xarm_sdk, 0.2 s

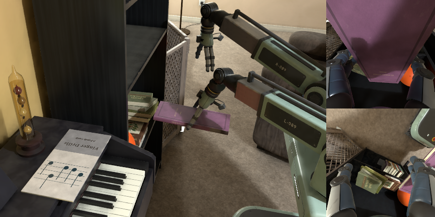R 511 -500 324, 0 0 -100, -50 87 0, 126, tips 0 -75 146, 12 74 147, -12 74 147. L 512 -233 187, 40 -14 -90, 13 99 -10, 123, tips 0 77 144, 12 -66 147, -12 -61 147. Camera 431 952 954, 15 -84 -53, -98 -20 4
right.set_servo_cartesian([510.6, -499.8, 324.2, -179.7, 0.1, -150.2])
right.set_gripper_position(850)
right.move_thumb(0.0, -74.9, 145.6)
right.move_index(11.5, 73.6, 146.7)
right.move_middle(-11.5, 73.6, 146.7)
left.set_servo_cartesian([511.8, -233.4, 187.0, -174.0, 24.7, 174.8])
left.set_gripper_position(830)
left.move_thumb(0.0, 76.7, 144.1)
left.move_index(11.5, -65.9, 146.6)
left.move_middle(-11.5, -61.2, 147.5)

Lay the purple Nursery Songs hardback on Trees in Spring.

right.set_servo_cartesian([510.7, -499.1, 301.0, -179.7, 0.1, -150.2])
left.set_servo_cartesian([511.2, -233.3, 166.0, -174.0, 24.7, 174.8])
left.set_gripper_position(729)
left.move_thumb(0.0, 65.0, 148.4)
left.move_index(11.5, -66.0, 146.5)
left.move_middle(-11.5, -40.9, 149.2)
